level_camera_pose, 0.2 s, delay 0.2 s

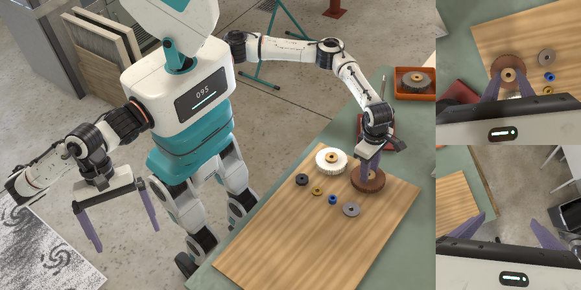R -345 827 520, 11 94 -32, -95 0 -32, 128. L 313 1104 848, 0 100 0, -73 0 -68, 42. Camera 1166, -11 72 68, 99 15 0
R414707380511594468405500468128 L578776462500600500427500432042

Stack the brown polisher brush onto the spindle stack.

L578774462500600500427500432033
